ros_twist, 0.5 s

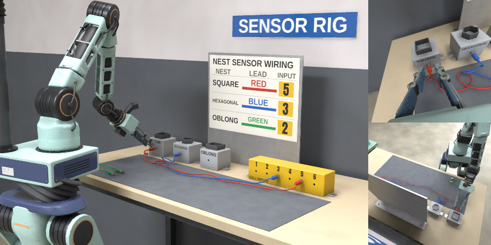R 553 9 68, 74 -21 -63, -27 -96 0, 29. Base. Camera -1170 -1140 517, 86 48 -17, 49 -87 0

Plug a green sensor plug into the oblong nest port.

twist: {linear: {x: -0.117, y: 0.012, z: 0.032}, angular: {x: 0.01, y: -0.01, z: -0.60}}
gripper: {position: 0.029}
cmd_vel: {linear: {x: 0.000, y: 0.000}, angular: {z: 0.000}}
